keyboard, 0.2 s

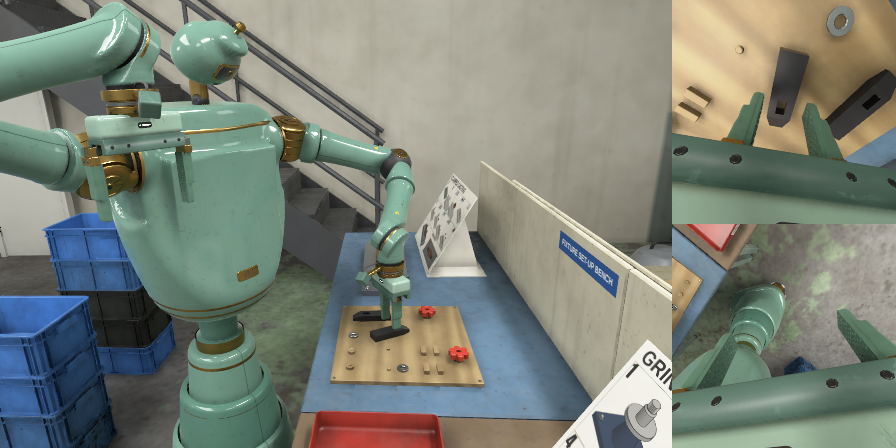R -268 137 608, 0 100 0, -64 0 -76, 110. L 112 544 991, 1 100 0, -38 0 93, 44. Base. Camera 588, -1 28 96, 100 4 0

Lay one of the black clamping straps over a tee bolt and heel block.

L> f7 s1 z5
